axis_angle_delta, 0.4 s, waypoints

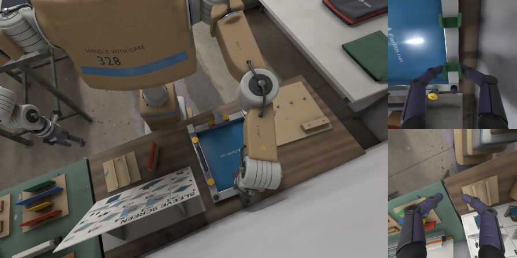R 263 -307 161, 0 0 -100, 15 99 0, 37, tips 0 -27 146, 0 26 146. L 497 306 71, 0 0 -100, 98 20 0, 27, tips 0 21 146, 0 -22 146. Base. Camera 574 176 836, -42 -1 -91, 12 99 -7

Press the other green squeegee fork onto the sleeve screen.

right position: 0.0 0.0 0.0; rotation: 0.12 0.99 0.03 0.6; gripper: 3.7; thumb: 0.0 0.0 0.0; index: 0.0 0.1 0.0
left position: 0.2 0.1 -0.8; rotation: 0.41 -0.85 0.33 0.5; gripper: 1.3; thumb: 0.0 -1.7 -0.6; index: 0.0 2.6 -1.0
base: 0.0 0.0 0.0
